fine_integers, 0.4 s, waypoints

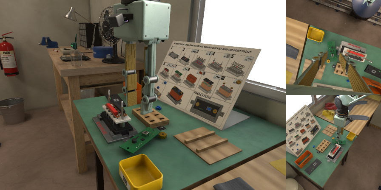R 841 -313 136, -1 0 -100, -18 98 0, 55. Camera 620 -736 325, 46 82 -34, 88 -48 2
84140,-31285,13556,2772,-31238,-35,5484

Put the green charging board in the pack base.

84256,-32161,3680,6764,-30640,21,5484
